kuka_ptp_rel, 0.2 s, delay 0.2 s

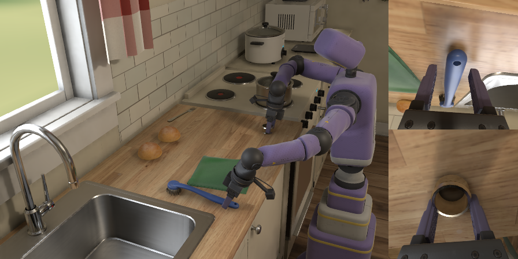R joints 107 10 -99 103 -88 82 -84, 331 45 23, 13 -1 -99, -5 -100 0, 40. L joints 89 88 -82 46 106 -72 -44, 306 570 21, 41 0 -91, 0 100 0, 42. Torso joints 318. Camera -70 1493 759, 42 -79 -44, -90 -44 -5

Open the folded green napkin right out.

R: PTP_REL {A1 2.00, A2 0.47, A3 2.12, A4 -2.17, A5 2.69, A6 2.15, A7 -2.81}
R: GRIP(29.9)
L: PTP_REL {A1 3.95, A2 0.37, A3 3.14, A4 2.03, A5 -6.07, A6 -4.97, A7 3.52}
L: GRIP(47.4)
